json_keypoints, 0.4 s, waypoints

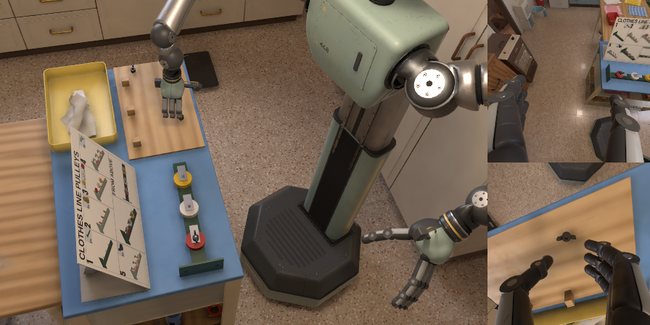R 395 -419 71, 1 0 -100, 59 81 1, 49, tips 0 -34 145, 23 33 146, 0 32 147, -23 33 147. L 393 474 467, 72 -15 -68, -27 -96 -8, 126, tips 0 76 145, 23 -74 147, 0 -74 147, -23 -74 147. Base. Camera 912 602 1431, -36 -43 -83, -82 56 7
{"right": {"points": [394.1, -418.7, 190.9, 375.0, -446.6, 70.7, 415.4, -390.8, 71.1], "thumb": [0.0, -34.3, 144.8], "index": [23.0, 32.9, 146.4], "middle": [0.0, 32.3, 146.9], "ring": [-23.0, 32.7, 146.9]}, "left": {"points": [306.9, 491.5, 549.0, 373.3, 403.6, 461.8, 412.6, 543.9, 472.8], "thumb": [0.0, 75.8, 144.9], "index": [23.0, -74.1, 146.5], "middle": [0.0, -74.1, 146.5], "ring": [-23.0, -74.1, 146.5]}, "base": [0.0, 0.0, 0.000]}

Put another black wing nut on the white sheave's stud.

{"right": {"points": [376.0, -407.4, 158.7, 357.4, -436.9, 38.8, 396.9, -379.7, 38.7], "thumb": [0.0, -34.8, 144.9], "index": [23.0, 32.6, 146.5], "middle": [0.0, 31.8, 147.0], "ring": [-23.0, 32.6, 146.9]}, "left": {"points": [306.7, 491.4, 549.1, 373.1, 403.5, 461.9, 412.4, 543.8, 472.9]}, "base": [-0.1, 0.0, 0.000]}
